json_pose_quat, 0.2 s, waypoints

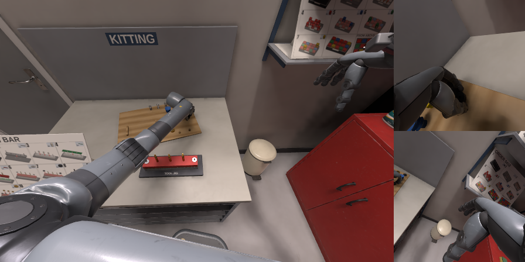R 520 -295 1267, 0 0 -100, 100 0 0, 96, tips 17 -13 122, 29 106 123, 6 107 125, -18 107 121. L 753 179 875, 0 -1 -100, -99 14 0, 28, tips 17 -24 124, 25 -68 125, 6 -68 125, -13 -40 67. Base. Head 10 50. Camera 125 13 1500, 63 11 -77, 17 -98 0
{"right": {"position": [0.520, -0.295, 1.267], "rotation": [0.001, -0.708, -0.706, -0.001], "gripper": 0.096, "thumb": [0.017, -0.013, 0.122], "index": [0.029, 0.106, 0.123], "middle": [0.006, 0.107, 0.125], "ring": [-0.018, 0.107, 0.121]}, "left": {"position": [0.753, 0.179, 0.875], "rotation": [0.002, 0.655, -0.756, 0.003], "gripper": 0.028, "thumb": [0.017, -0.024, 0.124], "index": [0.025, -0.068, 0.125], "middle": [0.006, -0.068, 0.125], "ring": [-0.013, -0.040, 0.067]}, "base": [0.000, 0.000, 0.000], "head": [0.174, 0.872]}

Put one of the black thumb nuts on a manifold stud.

{"right": {"position": [0.521, -0.296, 1.266]}, "left": {"position": [0.753, 0.180, 0.874], "rotation": [0.003, 0.652, -0.758, -0.002], "gripper": 0.007, "thumb": [0.018, -0.034, 0.122], "index": [0.025, -0.065, 0.125], "middle": [0.006, -0.064, 0.124], "ring": [-0.013, -0.040, 0.066]}}
